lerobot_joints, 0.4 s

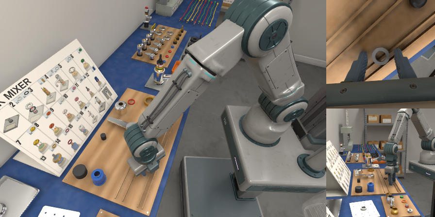R joints -16 38 8 106 -10 45 83, 494 163 17, -13 -10 -99, -79 -60 16, 44. Torso joints 531. Camera 499 431 641, -6 -66 -75, -100 -1 9
{"j1.pos": -15.7, "j2.pos": 38.3, "j3.pos": 7.7, "j4.pos": 106.2, "j5.pos": -9.8, "j6.pos": 45.4, "j7.pos": 82.5, "grip.pos": 40, "t1.pos": 530.9}

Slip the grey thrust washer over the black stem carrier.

{"j1.pos": -15.8, "j2.pos": 38.3, "j3.pos": 7.7, "j4.pos": 106.2, "j5.pos": -9.8, "j6.pos": 45.4, "j7.pos": 82.6, "grip.pos": 21, "t1.pos": 530.8}
